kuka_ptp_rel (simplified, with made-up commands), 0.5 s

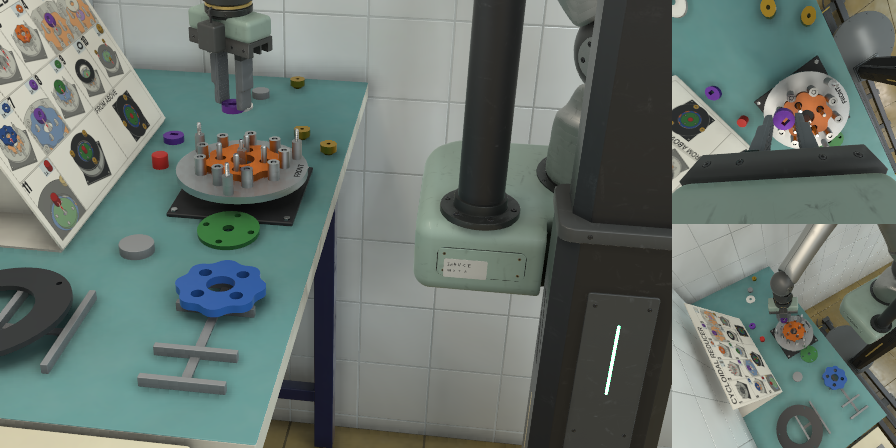R joints -45 37 40 104 -31 50 130, 174 492 121, 0 0 -100, -51 -86 0, 31. Torso joints 532. Camera -1028 182 614, 86 12 -49, 14 -99 1

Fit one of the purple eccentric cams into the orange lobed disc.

PTP_REL {A1 -5.52, A2 -3.05, A3 -3.56, A4 6.46, A5 1.84, A6 -5.57, A7 15.90}
GRIP(0.0)
